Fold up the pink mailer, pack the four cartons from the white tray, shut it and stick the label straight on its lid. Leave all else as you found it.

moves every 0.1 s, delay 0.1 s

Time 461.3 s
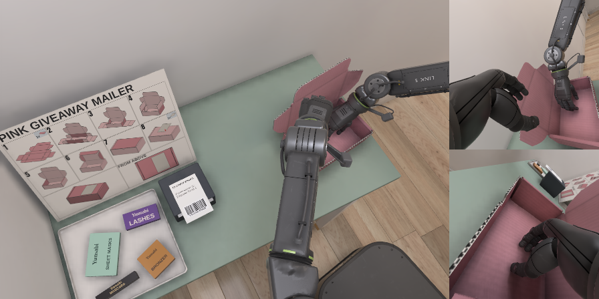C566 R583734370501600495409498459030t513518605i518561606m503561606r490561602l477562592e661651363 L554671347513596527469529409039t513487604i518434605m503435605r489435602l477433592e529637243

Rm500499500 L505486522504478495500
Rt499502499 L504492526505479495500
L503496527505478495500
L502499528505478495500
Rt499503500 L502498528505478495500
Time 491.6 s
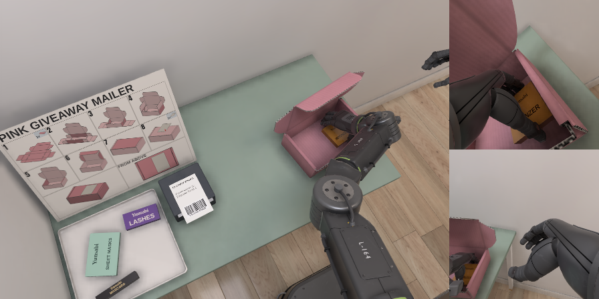C566 R635682387440578486468492594043t513511605i518566606m503567606r490567602l477568592e724641321 L588734374500600500557500418080t513507604i517414605m503414606r489413602l476416588e556668297

Lt500501500i500499500
L500495499t500501500
L500488499
L500473497
L499456494500501500500
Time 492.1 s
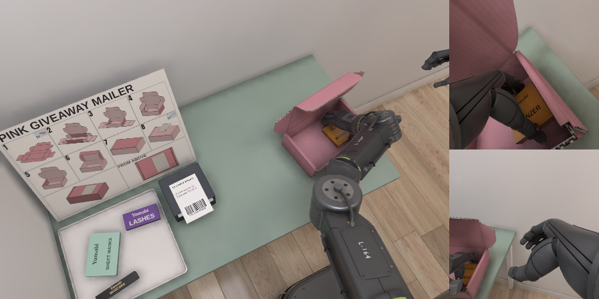C566 R635682387440578486468492594043t513511605i518566606m503567606r490567602l477568592e724641321 L588732374500600500557500418081t513508604i518413605m503413606r489412602l477414587e556667297

L493447486500502500500e468476501
L483450473500503500500e455464499
L470462463500503500500e445455493
L458476457499502500500e443450487
L461488463e457459487
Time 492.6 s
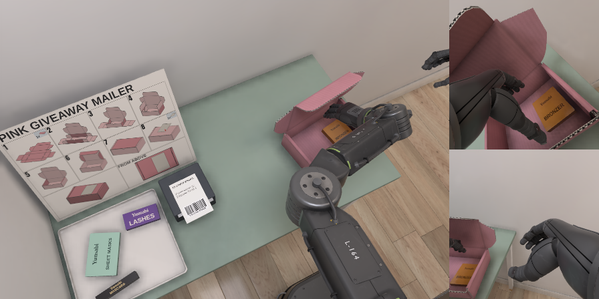C566 R635682387439578486468492594043t513511605i518566606m503567606r490567602l477568592e724641321 L584713367499600502554502416081t513508604i518414605m503413606r489412602l477414587e540655296

L475495477498501499500e474475490
hold
hold
hold
hold
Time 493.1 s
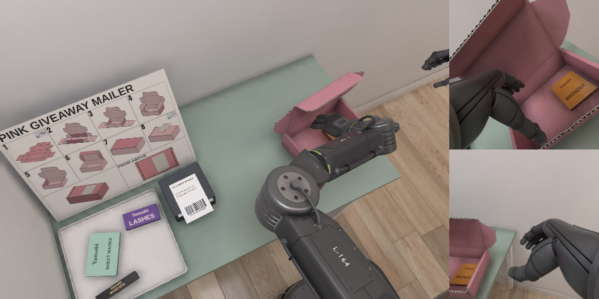C566 R635682387440578486468492594043t513511605i518566606m503567606r490567602l477568592e724642321 L574710357500600500553500415081t513508604i518414605m503413606r489412602l477414587e528644292

L481497484500501501500t500495500i500504500m500505499r500505500l500504502e484483491
L463495470500502501500i500504500m500509499e469468481
L449493459500502500500t500494500i500502500m500505500r500505500e457465468
L446494456499502499500t500495500m500504501r500505500l500502501e455477460
L445493457499502500500i500497498r500505500l500503501e454484453
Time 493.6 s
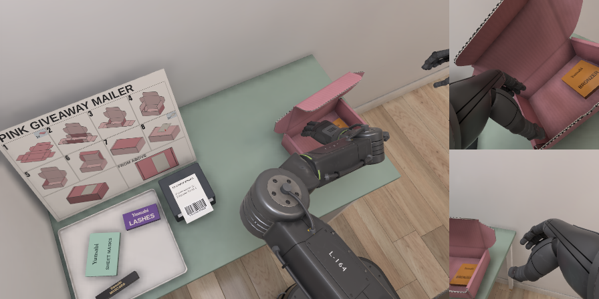C566 R635682387439578486468492594043t513511605i518566606m503567606r490567602l477568592e724642321 L564709350500600501551501414070t513503604i517420607m503420605r489417602l477417588e519636287

Re499501501 L446494459499502500500i500496498m500502500l500501501e458489449
L447493460500503500500t500490501i500497500m500502500l500502501e460494443
L447495459499503500500t499500500i500494498m500500499
L446495458499503500500i500498499
L444495460i500501499
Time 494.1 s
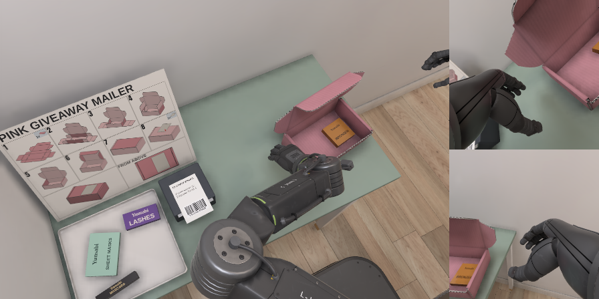C566 R635683387440578486468492594043t513511605i518566606m503567606r490567602l477568592e724642321 L541707332500600500548500412062t513495605i517418606m503423605r489422602l477420590e500632263

L442497466500502500500t500502500i500504500
L440498474500502500500i500503500m500500501
L438499482500503500500i500503500
L435499487
L433499490500503501500
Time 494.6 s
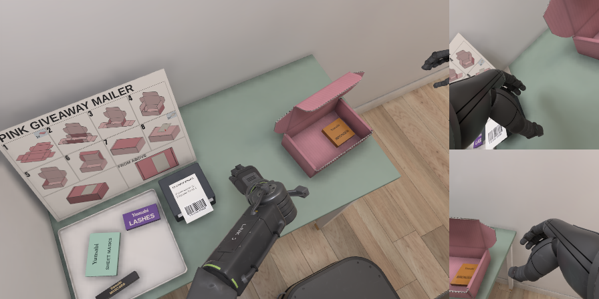C566 R634682387440578486468492594043t513511605i518566606m503567606r490567602l477568592e724642321 L515705318500600500544500410065t512499605i517421606m503422605r489422602l477421590e492633235

L433498491
L434498490500503501500
L435498489
L434499488500503500500
L434500488
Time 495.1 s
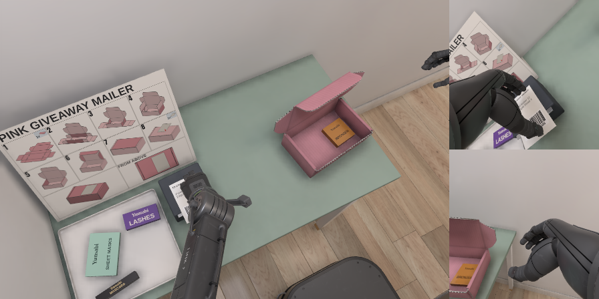C566 R634682387440579486468492594043t513511605i518566606m503567606r490567602l477568592e724642321 L485705314500600500540500408065t512499605i517422606m503422606r489422602l477421590e492633222

L435499488500503501500
L436500488
L440506488501503501500
L446518489
L462537494500503501500
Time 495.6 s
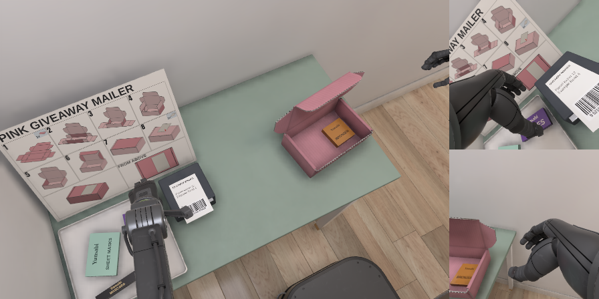C566 R634682387440579487468492594043t513511605i518566606m503567606r490567602l477568592e724642321 L457706309501600500537499407065t512499605i517422606m503422606r489422602l477421590e492635223

L479549498
L493541500500502501500
L499522499
hold
hold
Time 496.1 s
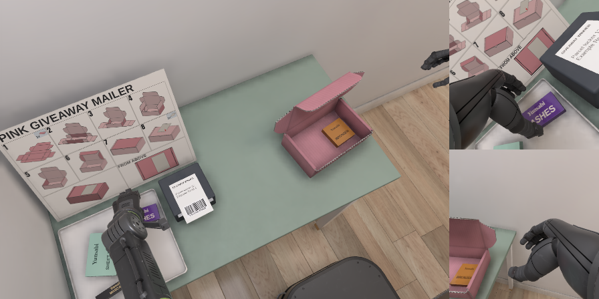C566 R634682387440579486468492594043t513511605i518566606m503567606r490567602l477568592e724642321 L446721308500600500534500406065t512499605i517422606m503422606r489422602l477421590e492644232

hold
hold
hold
L502499501
L502499501
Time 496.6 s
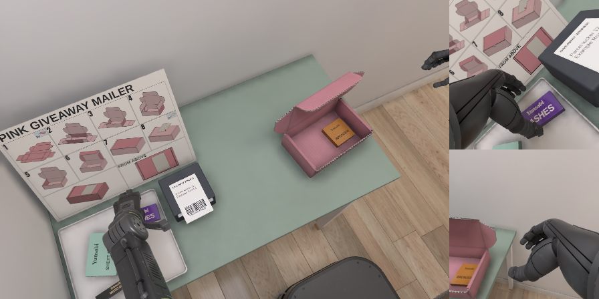C566 R634682387440579486468492594043t513511605i518566606m503567606r490567602l477568592e724642321 L446721307500600500534500406065t512499605i517422606m503422606r489422602l477421590e492645232

L502499501
hold
hold
hold
L501512499
L500523499
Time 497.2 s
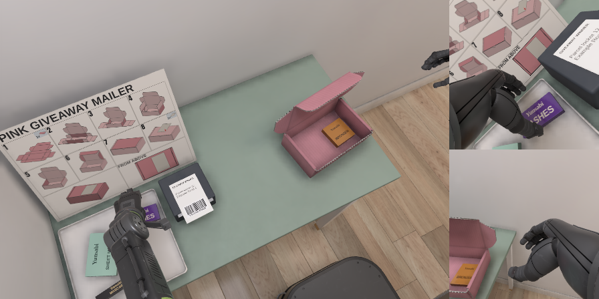C566 R634682387440579486468492594043t513511605i518566606m503567606r490567602l477568592e724642321 L446721308500600500534500406065t512499605i517422606m503422606r489422602l477421590e492645232

L500527498
L500523498
L501518498
L501515499e503508509
L501510499
